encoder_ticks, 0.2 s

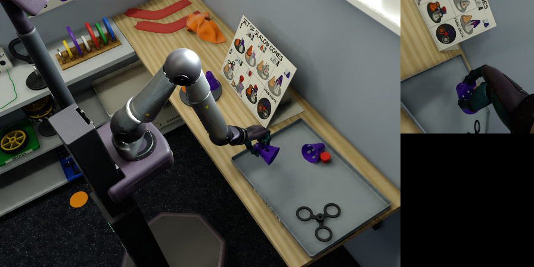R joints 49 42 11 129 -32 -37 -28, 437 -207 132, 20 -30 -93, 96 22 14, 39, tips 15 16 125, 24 67 125, 7 73 126, -10 41 61, -21 40 55. Torso joints 783. Base. Camera -191 -992 1434, 29 58 -76, 79 -60 -16
2605,2528,2170,3512,1679,1630,1728,39,15,16,125,24,67,125,7,73,126,-10,41,61,-21,40,55,783,0,0,2048

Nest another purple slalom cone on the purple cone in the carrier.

2611,2496,2256,3515,1649,1726,1846,24,15,20,124,23,65,125,7,70,125,-10,41,60,-21,40,55,783,0,0,2048
